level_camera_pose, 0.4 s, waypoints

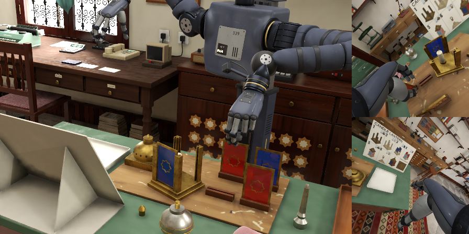R -209 278 1436, 0 100 0, -69 0 -72, 96, tips 15 -12 123, 21 106 124, 4 106 125, -13 107 122, -28 104 102. L 186 461 1019, -2 100 -1, 53 2 85, 27, tips 14 -26 125, 23 -67 126, 6 -67 126, -10 -40 66, -22 -39 59. Base. Camera 1433, 2 37 93, 100 -4 0
R448570609500600500431500428096t500500500i500500500m500500500r500500500l500500500 L546615505498600499553502585027t500500500i500500500m500500500r500500500l500500500 B500500500

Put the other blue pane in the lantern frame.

L572619509500600500543500590027l501500500
